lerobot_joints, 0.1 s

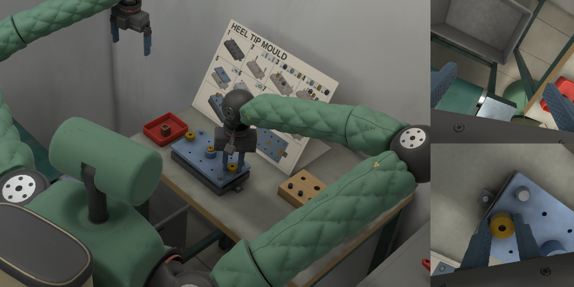R joints 129 33 -116 127 -64 70 50, 550 -39 68, -1 0 -100, -54 84 0, 28. L joints 103 64 -79 102 100 -110 41, 719 439 183, 1 0 -100, 0 -100 0, 110. Torso joints 451. Camera -594 -631 1283, 65 37 -66, 54 -84 6
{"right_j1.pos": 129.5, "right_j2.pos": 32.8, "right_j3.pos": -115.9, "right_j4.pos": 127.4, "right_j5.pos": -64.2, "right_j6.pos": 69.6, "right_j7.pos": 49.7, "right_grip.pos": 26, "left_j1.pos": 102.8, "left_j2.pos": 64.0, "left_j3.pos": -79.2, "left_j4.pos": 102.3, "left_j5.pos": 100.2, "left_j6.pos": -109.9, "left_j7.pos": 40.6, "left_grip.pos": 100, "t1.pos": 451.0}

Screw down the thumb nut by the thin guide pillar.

{"right_j1.pos": 129.8, "right_j2.pos": 32.6, "right_j3.pos": -116.1, "right_j4.pos": 127.4, "right_j5.pos": -64.0, "right_j6.pos": 69.4, "right_j7.pos": 51.6, "right_grip.pos": 0, "left_j1.pos": 102.8, "left_j2.pos": 64.0, "left_j3.pos": -79.2, "left_j4.pos": 102.3, "left_j5.pos": 100.2, "left_j6.pos": -109.9, "left_j7.pos": 40.6, "left_grip.pos": 100, "t1.pos": 451.1}
